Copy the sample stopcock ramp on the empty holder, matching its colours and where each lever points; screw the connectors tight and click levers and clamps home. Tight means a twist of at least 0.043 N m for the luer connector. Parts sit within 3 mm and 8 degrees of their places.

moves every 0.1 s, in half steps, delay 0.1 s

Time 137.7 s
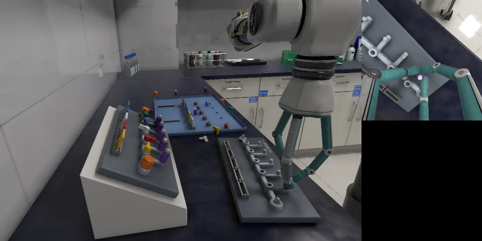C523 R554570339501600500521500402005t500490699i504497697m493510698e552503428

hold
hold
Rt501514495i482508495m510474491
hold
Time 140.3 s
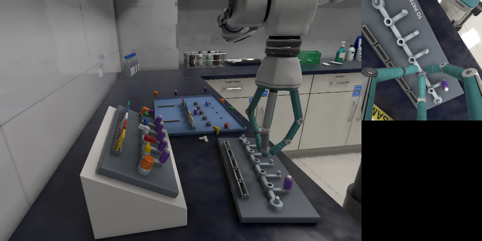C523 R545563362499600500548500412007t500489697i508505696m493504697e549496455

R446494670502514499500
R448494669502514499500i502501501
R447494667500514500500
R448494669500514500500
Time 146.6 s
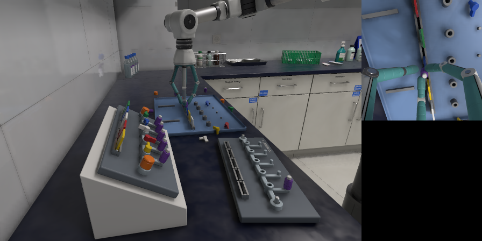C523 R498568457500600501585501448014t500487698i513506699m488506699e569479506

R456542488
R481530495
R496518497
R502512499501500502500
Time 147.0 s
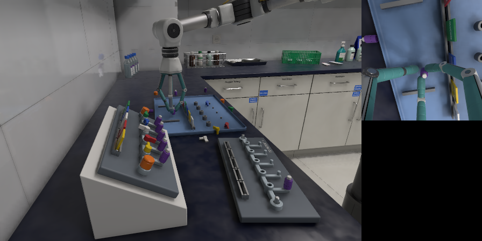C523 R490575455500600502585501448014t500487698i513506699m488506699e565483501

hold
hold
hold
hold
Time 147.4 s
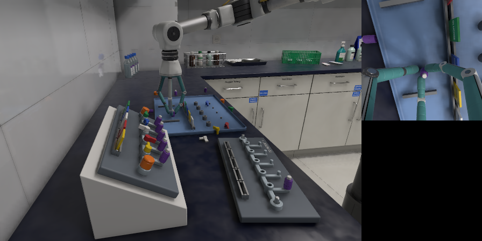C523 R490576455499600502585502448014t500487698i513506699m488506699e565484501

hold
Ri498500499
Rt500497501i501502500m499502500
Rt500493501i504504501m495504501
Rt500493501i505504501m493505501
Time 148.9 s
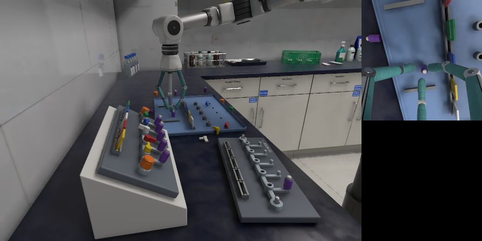C523 R491568455499600502585502448021t500482699i514508699m486508699e566481502

R511468496496500497500
R507490496497500499500
hold
hold
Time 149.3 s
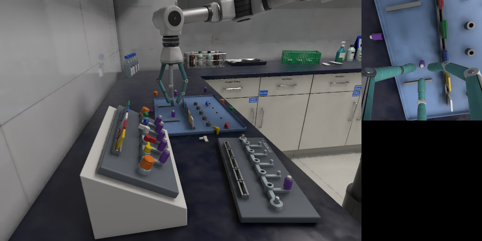C523 R492565455500600500585500448025t500481699i517510700m484509700e566480503

R504496500
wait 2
R503520498
R503542498
R503562498
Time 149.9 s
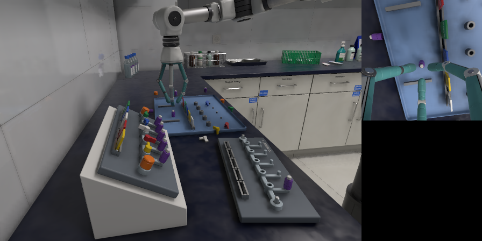C523 R492566455500600500585500448025t500481699i517510700m484509700e566480503

R503564498
R503546498
R503524498
hold
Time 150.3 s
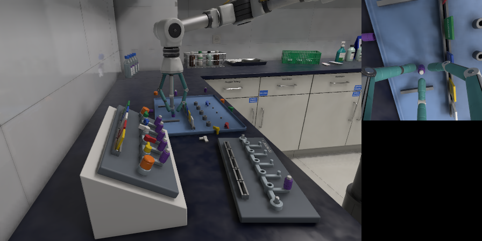C523 R492575454500600500585500448025t500481699i517510700m484509700e566483502

hold
hold
Rt500505500i495497500m504497500
hold
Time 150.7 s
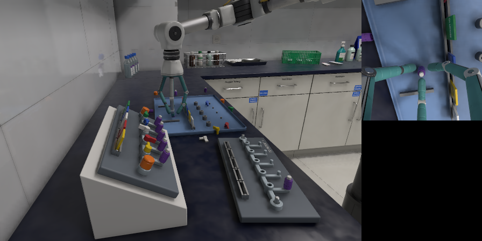C523 R492576455500600500585500448023t500482699i516509700m485509700e566484502

Rt500505500i495497500m505497500
Rt500503499i496498498m504498498
Rt500513495i484491493m516491493
Rt500502499i496498499m504498499
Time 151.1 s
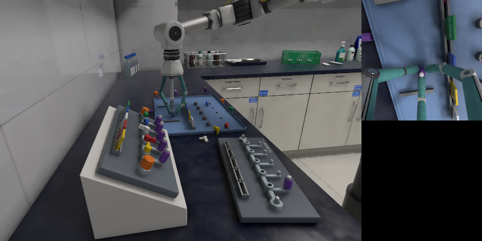C523 R492576455500600500585500448010t500488698i510506698m490505698e566484502

Rt500510497i486492495m513493495
Rt500520493i474485488m526485488
Rt500527488i466480481m534480481
Rt500524490i469481483m532482483
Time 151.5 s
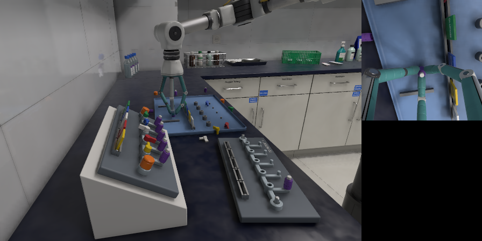C523 R492576455500600500585500448008t500490698i509506699m491505698e566484502

R502488499t500521491i472482485m528484485
R502472499t500519492i473483486m527485486
R503458498t500519493i474483487m526485487
R503450498t500518493m525485488
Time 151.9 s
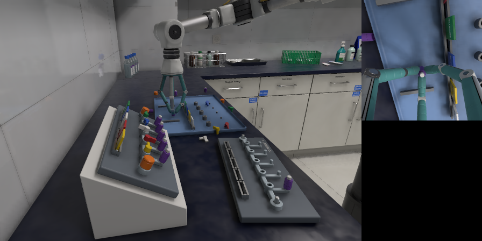C523 R492573455500600500585500448008t500490698i509506699m491505698e566483502

R503456498i475484487
R503470498m525486488
hold
hold
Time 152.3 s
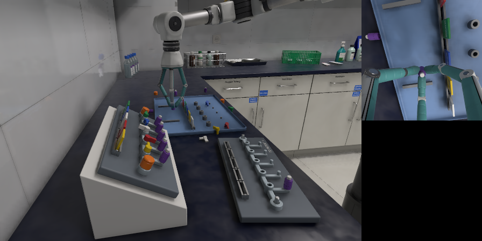C523 R492568454500600500585500448008t500490698i509506699m491505698e566481503

hold
hold
R512488484500478500500
R523480467500452500500
R538470440500418500500
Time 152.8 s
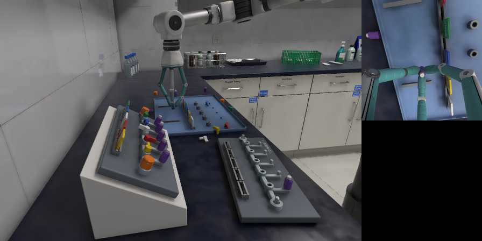C523 R493567453500600500589500455008t500490698i509506699m491505698e566481503

R549466420500392500500
R558466406500372500500
R562470397499362498500t500517493m524486488e482496480
R564476393499356498500e479500475
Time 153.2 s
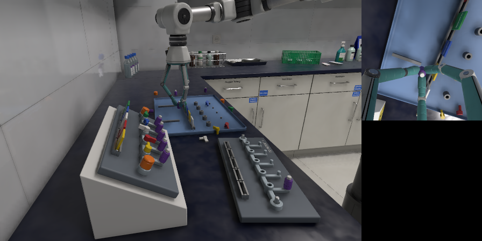C523 R500563440500600500599500515008t500490698i509506699m491505698e565480502

R566482392499356498500
R568486391500354500500t500518493i474483486m526486487
R569488390500354500500
R568490389500354500500t500520493i473482486m527485487
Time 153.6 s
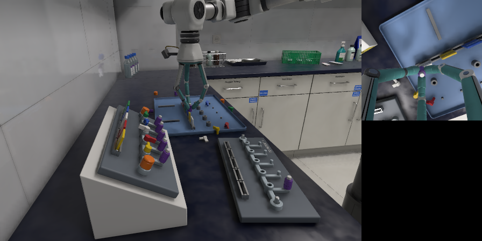C523 R510561423500600500560500580008t500490698i509505699m492505698e561481496

R568490389499354498500
R568490389499354498500
R567492390499356498500t500519493i474483487m525486488
R568492389497356499500
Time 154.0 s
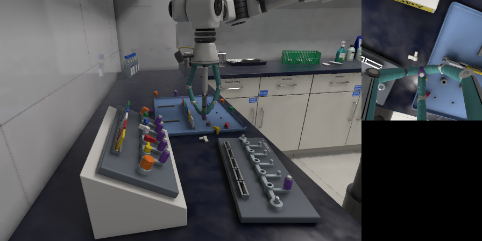C523 R520560406501600500487500599008t500489698i509505699m492505698e556484487

R568492391498354501500t500518494i475484488m523487489
R569490390498354501500t500517494i476485488
R567490390498354501500
R568490389498354501500t500516494i477485489m522488490
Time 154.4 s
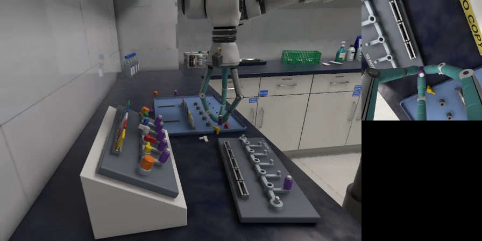C523 R530559389501600500421501562008t500489698i509505699m492505698e551486476

R567492390500354500500e471498411
R567492390500354500500
R567494390497354499500
R569498390497354499500
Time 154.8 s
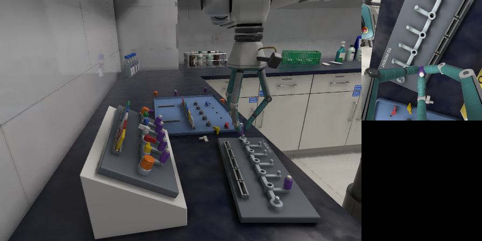C523 R540558372501600500401501488008t500489698i509505699m492505698e546486461

R568502391497356499500
R565510395498362501500
R559522405498372501500
R545536429498402501500
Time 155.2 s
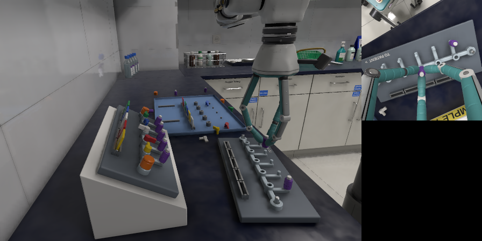C523 R550559356501600500435501424008t500489698i509505699m492505698e545486445

R529546454498436501500i478485489m521488490
R517538477
hold
hold
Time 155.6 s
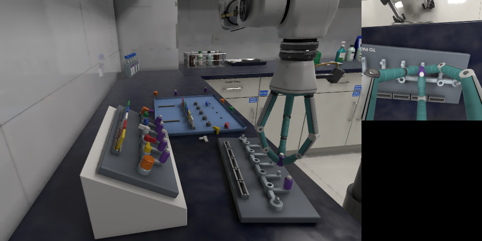C523 R553565350501600500458500409008t500489698i509505699m492505698e545488439

hold
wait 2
R499502498497498499500
R497504499495498498500
R497508499
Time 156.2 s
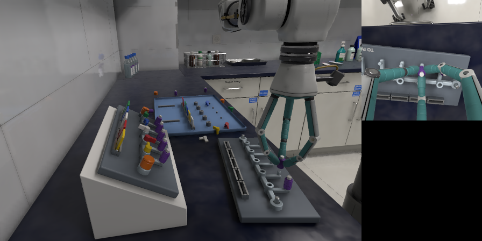C523 R553566350502600499459499409008t500489698i509505699m492505698e545489440

R500508500496500497500
R502510499
R502510499
R502514499
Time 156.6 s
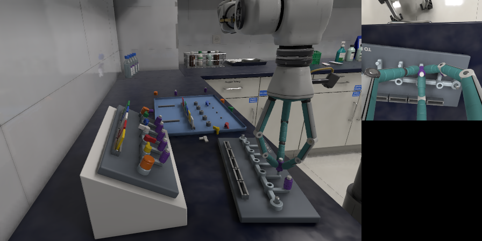C523 R553568350503600497459498409008t500489698i509505699m492505698e546490441

R502514499i477485488m521487490
R504512500
R504506500500504500500
R504506500500522500500
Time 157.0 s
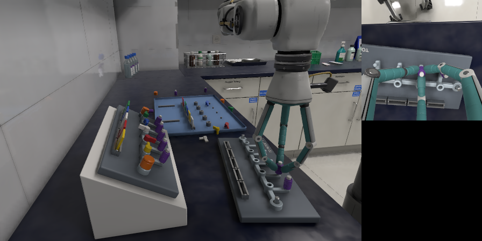C523 R553569350503600496459498409008t500489698i509505698m492504698e546491441

R503504501500548500500t500518494i476485488m522487490
R503504501500586500500
R505504502500620500500
R505506502500642500500
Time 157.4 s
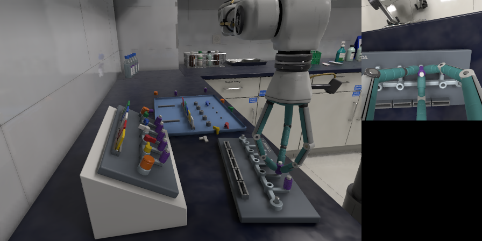C523 R553569350502600496436498423008t500489698i509505698m492504698e546492442

R505506502500652500500
R505506502500656500500t500517494i477485488m521487490
R505504502500656500500
R505504502500658500500e514536497
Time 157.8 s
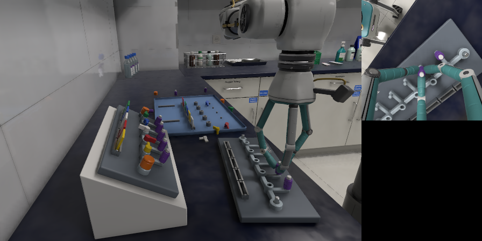C523 R553570350499600496400498491008t500489698i509505698m492504698e547495442

R507504501500658500500
R506504499500658500500
R506504499500658500500
R506504499500658500500
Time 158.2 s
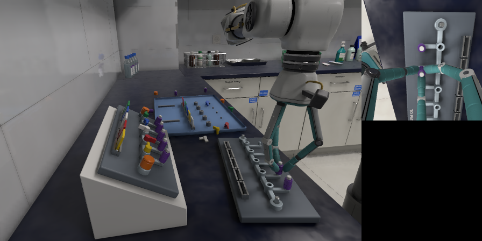C523 R553570350496600498426499568008t500489698i509505698m492504698e550501440

R506504499501658502500
R505504497500656500500
R505504497500656500500e523544483
R505504497500656500500e517532486
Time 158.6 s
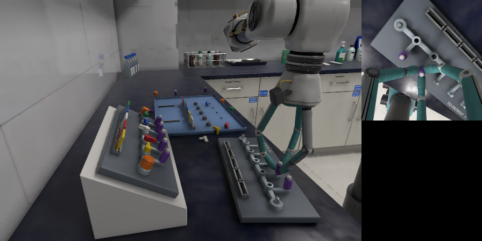C523 R553570350496600501500499600008t500489698i509505698m492504698e552506438

R505504497502658499500e513522486
R503504498502658499500e504506491
R503504496502658499500e502504495
R503504498500658500500
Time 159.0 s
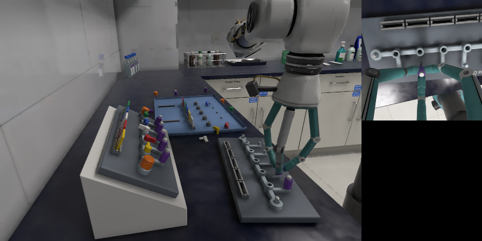C523 R554570350499600504574498567008t500489698i509505698m492504698e553508436

R502504499500658500500e501504502
R502504499500658500500
R502504499500658500500
R502504499500656500500e506510510
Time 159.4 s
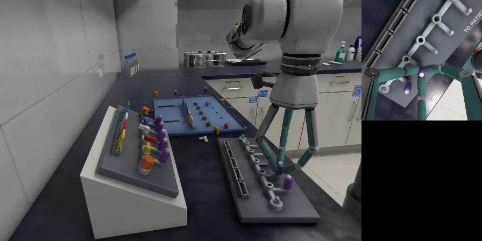C523 R553570350502600503600498491008t500489698i509505698m492504698e554510436

R502504499500656500500
R500504500499656498500
R501504502499650498500t501518493i476485488m521487490
R503504501499612498500
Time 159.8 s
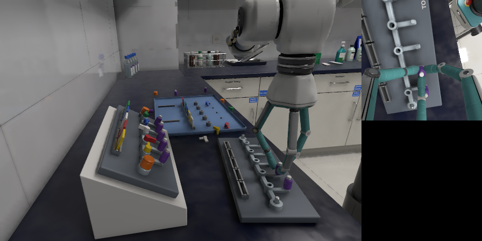C523 R553570350504600500561498421008t500489698i509505698m492504698e556512437

R503504501502568499500
Rt501518493i475484487m522486489
hold
R503504498500504500500
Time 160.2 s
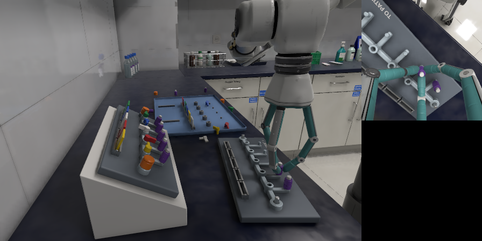C523 R553570350504600499527498404008t500489698i509505698m492504698e557515438

Rt501520493i474483487m523486489
Rt501520492i474483486m524485488
Rt501520492
Rt501515495i480487491m518489492
Rt500505499i493496498m506496498
Rt500499500i501500500m499500500
Rt500499500i501501500m499501500
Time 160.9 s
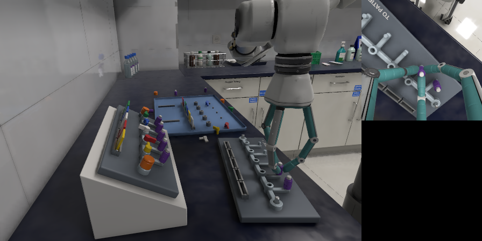C523 R553570350504600499526498403009t500488699i510505699m491504698e557515438

Rt500499500i501501500m499501500
Rt500498500i501501500m498501500
Rt500494500i505503500m494503500
Rt500493500i506503500m494504500
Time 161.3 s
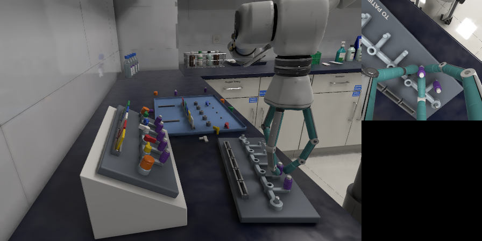C523 R553571350504600499526498403014t500485699i512506699m489506698e557515438

Rt500496501i505503501m495503501
Rm498502501
R503494501m499501501
R505484502500494504500
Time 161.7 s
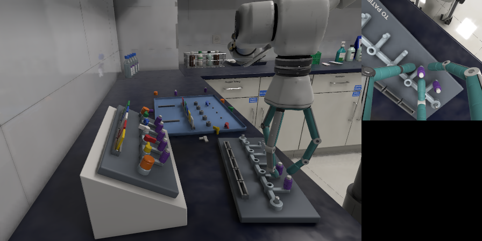C523 R553571350504600499526498403027t500480700i518510700m483510699e557515438

R505472502502486508500
R507472501501468511500
R504482500501446506500
R504492500502414503500
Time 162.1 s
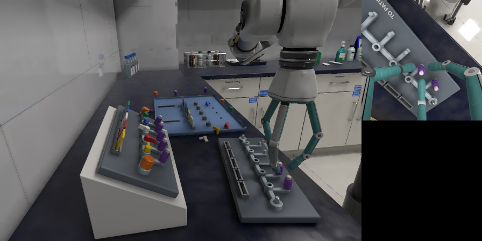C523 R554567350500600500539500408027t500480700i518510700m482510700e556513438

R502496499501386502500
R503498501500366500500
R502498499500358500500
R503498501500354500500
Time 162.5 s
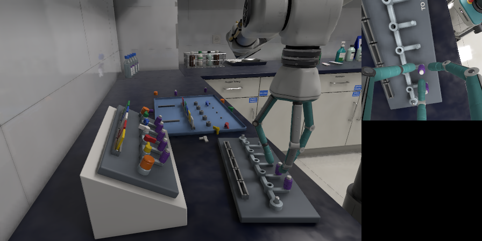C523 R553567350500600500586500449027t500480700i518510700m482510700e553507438

R503496498500352500500
R504498500500352500500
R502498499500352500500
R503498501500352500500
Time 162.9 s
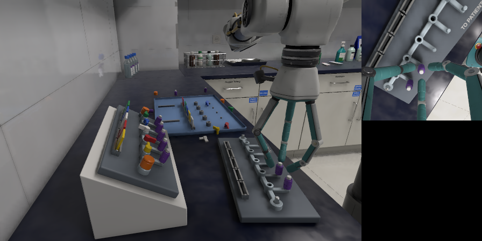C523 R553567350500600500597500525027t500480700i518510700m482510700e550502439

R502498499500350500500
R502496499501350502500
R503498498501350502500
R502498499501352502500
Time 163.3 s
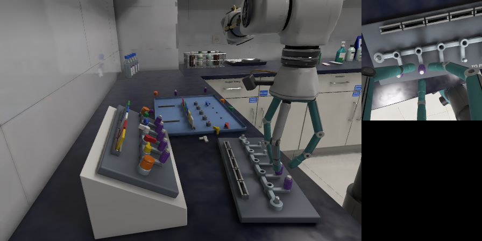C523 R553567350500600500550500587027t500480700i518510700m482510700e548497439

R504498500500352500500
R503498501502352499500
R503498501502352499500
R502498499500352500500
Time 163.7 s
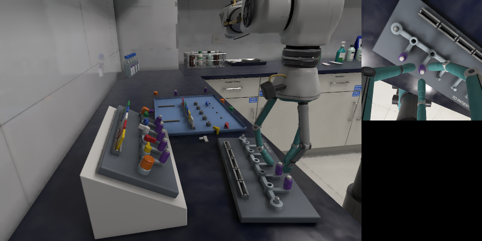C523 R554567350500600500474500596027t500480700i518510700m482510700e547493439

R502498499500352500500
R502498499500352500500
R503496501500350500500
R503498498500350500500
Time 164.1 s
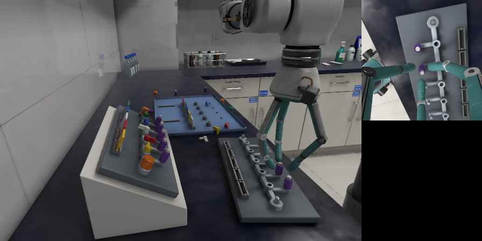C523 R553567350500600500413500549027t500480700i518510700m482510700e545489439

R502498499500350500500
R504498500500352500500
R502498499500356500500
R502506499500374500500
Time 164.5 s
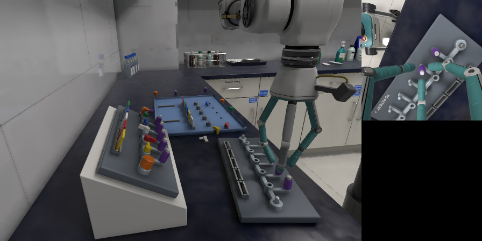C523 R553567350500600499404500473027t500480700i518510700m482510700e545486438

R502514499500398500500
R503514498500434500500
R503508498501464502500
hold
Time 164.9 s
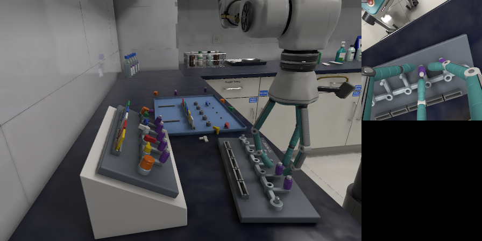C523 R553569350500600499425500434027t500480700i518510700m482510700e544485438

hold
hold
hold
Rt500503500i497499500m503499500
Rt500509500i492496500m508496500
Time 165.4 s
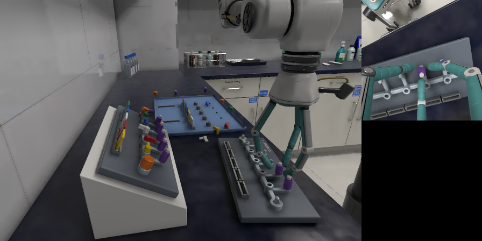C523 R553570350500600500426500433026t500481700i517510700m483510700e544485438

Rt500502499i497499499m502499499
Rt500507498i490494497m509494497
Rt500504500i496498500m503498500
Rt500503501
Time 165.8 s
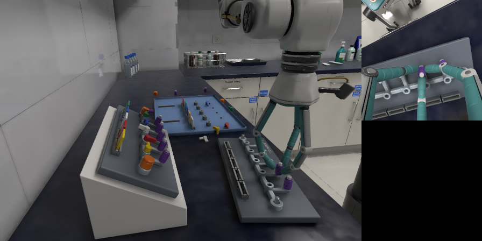C523 R553569350500600500426500433011t500488699i510506699m489506699e544485438

Rt500501500i497498499m503499499
Rt500507496i489493494m512494494
Rt500513494i481489491m519489491
Rt500514494
Rt500513495i482490492
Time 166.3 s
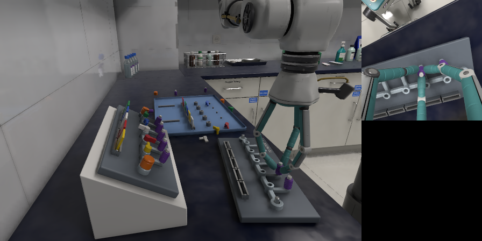C523 R553570350500600500426500433009t500489698i509505698m491505698e544485438

hold
R502498499500504500500
R503498501500522500500
R503498501500548500500
R503498501500586500500
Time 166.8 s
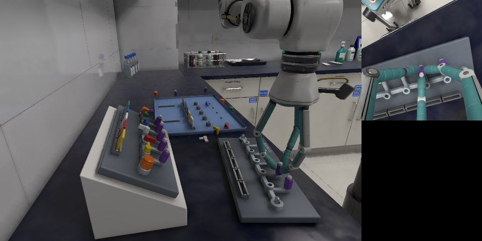C523 R553570350500600500423500437008t500489698i509505698m491505698e545486438

R503498498500618500500
R503500498500640500500
R503500498500650500500
R502498499500654500500
